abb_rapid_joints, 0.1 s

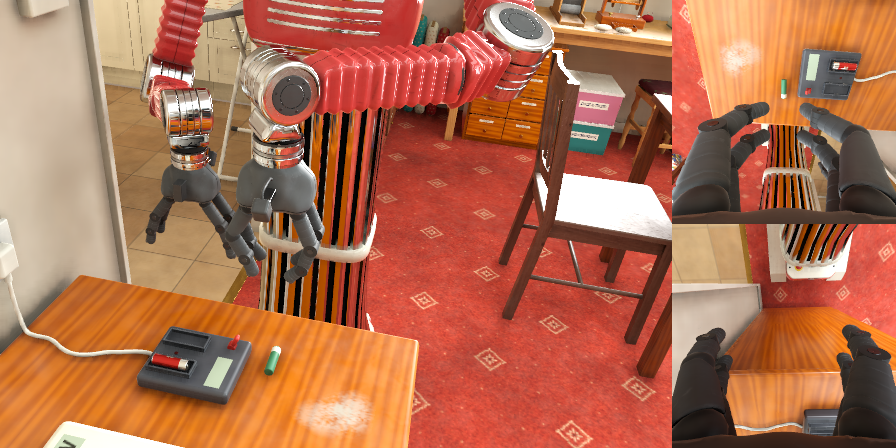R joints 6 15 -29 109 17 -106 -57, 359 -154 836, 0 0 -100, 0 100 0, 126, tips 18 -74 147, 18 74 147, -18 74 147, -18 -74 147. L joints 67 14 -75 71 -114 90 -34, 563 51 970, 0 0 -100, 4 -100 0, 33, tips 18 25 147, 18 -24 146, -18 -24 146, -18 24 146. Torso joints 584. Camera 1155 217 1410, -84 -13 -52, -20 98 8
T_ROB_R: MoveAbsJ [6.2,15.3,-28.6,108.9,16.8,-106.0,-57.1], vmax, fine, tool0;
T_ROB_R: g_MoveTo 126.1;
T_ROB_R: Set_thumb [18.4,-73.8,146.7];
T_ROB_R: Set_index [18.4,73.6,146.7];
T_ROB_R: Set_middle [-18.4,73.6,146.7];
T_ROB_R: Set_ring [-18.4,-73.7,146.7];
T_ROB_L: MoveAbsJ [66.9,13.8,-75.4,70.5,-114.3,90.1,-33.9], vmax, fine, tool0;
T_ROB_L: g_MoveTo 32.9;
T_ROB_L: Set_thumb [18.4,24.5,146.8];
T_ROB_L: Set_index [18.4,-24.3,146.4];
T_ROB_L: Set_middle [-18.4,-24.3,146.4];
T_ROB_L: Set_ring [-18.4,24.3,146.4];
Set_torso [584.3];

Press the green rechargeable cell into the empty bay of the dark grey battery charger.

T_ROB_R: MoveAbsJ [6.8,16.2,-29.3,109.5,17.9,-106.1,-56.1], vmax, fine, tool0;
T_ROB_L: MoveAbsJ [67.6,14.1,-75.9,71.1,-113.7,90.0,-33.4], vmax, fine, tool0;
T_ROB_L: g_MoveTo 33.1;
T_ROB_L: Set_thumb [18.4,24.8,146.8];
T_ROB_L: Set_index [18.4,-24.7,146.4];
T_ROB_L: Set_middle [-18.4,-24.7,146.4];
T_ROB_L: Set_ring [-18.4,24.7,146.5];
Set_torso [560.4];
